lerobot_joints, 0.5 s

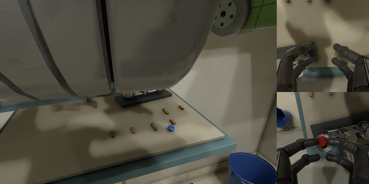R joints -14 27 42 39 126 140 51, 610 -63 147, -1 -1 -100, 0 100 -1, 17, tips 18 -17 131, 18 16 131, -18 13 130, -18 -14 130. L joints -5 -11 84 33 50 -135 -35, 525 157 139, 0 0 -100, 0 100 0, 42, tips 18 29 146, 18 -29 147, -18 -29 146, -18 29 147. Torso joints 792. Base. Camera -35 187 336, 89 -21 -41, -24 -97 -3
{"right_j1.pos": -14.4, "right_j2.pos": 26.7, "right_j3.pos": 42.2, "right_j4.pos": 39.1, "right_j5.pos": 126.2, "right_j6.pos": 139.6, "right_j7.pos": 50.8, "right_grip.pos": 13, "right_thumb_x.pos": 18.3, "right_thumb_y.pos": -16.9, "right_thumb_z.pos": 131.0, "right_index_x.pos": 18.4, "right_index_y.pos": 15.7, "right_index_z.pos": 131.3, "right_middle_x.pos": -18.4, "right_middle_y.pos": 13.1, "right_middle_z.pos": 129.8, "right_ring_x.pos": -18.4, "right_ring_y.pos": -13.9, "right_ring_z.pos": 130.3, "left_j1.pos": -5.4, "left_j2.pos": -10.7, "left_j3.pos": 84.5, "left_j4.pos": 32.6, "left_j5.pos": 50.0, "left_j6.pos": -135.0, "left_j7.pos": -34.6, "left_grip.pos": 33, "left_thumb_x.pos": 18.4, "left_thumb_y.pos": 29.1, "left_thumb_z.pos": 146.4, "left_index_x.pos": 18.4, "left_index_y.pos": -29.2, "left_index_z.pos": 146.7, "left_middle_x.pos": -18.4, "left_middle_y.pos": -29.2, "left_middle_z.pos": 146.5, "left_ring_x.pos": -18.4, "left_ring_y.pos": 29.0, "left_ring_z.pos": 146.7, "t1.pos": 792.1, "forward.pos": 0.0, "left.pos": 0.0, "turn_left.pos": 0.0}

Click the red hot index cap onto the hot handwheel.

{"right_j1.pos": -13.9, "right_j2.pos": 36.4, "right_j3.pos": 32.1, "right_j4.pos": 36.2, "right_j5.pos": 131.4, "right_j6.pos": 132.3, "right_j7.pos": 55.4, "right_grip.pos": 11, "right_thumb_x.pos": 18.3, "right_thumb_y.pos": -15.5, "right_thumb_z.pos": 129.8, "right_index_x.pos": 18.4, "right_index_y.pos": 14.4, "right_index_z.pos": 130.9, "right_middle_x.pos": -18.4, "right_middle_y.pos": 13.4, "right_middle_z.pos": 130.0, "right_ring_x.pos": -18.4, "right_ring_y.pos": -14.1, "right_ring_z.pos": 130.2, "left_j1.pos": -5.4, "left_j2.pos": -10.8, "left_j3.pos": 84.5, "left_j4.pos": 32.6, "left_j5.pos": 50.1, "left_j6.pos": -135.0, "left_j7.pos": -34.5, "left_grip.pos": 34, "left_thumb_x.pos": 18.4, "left_thumb_y.pos": 29.1, "left_thumb_z.pos": 146.4, "left_index_x.pos": 18.4, "left_index_y.pos": -29.0, "left_index_z.pos": 146.3, "left_middle_x.pos": -18.4, "left_middle_y.pos": -29.4, "left_middle_z.pos": 146.9, "left_ring_x.pos": -18.4, "left_ring_y.pos": 28.9, "left_ring_z.pos": 146.0, "t1.pos": 792.1, "forward.pos": 0.1, "left.pos": 0.0, "turn_left.pos": 0.0}
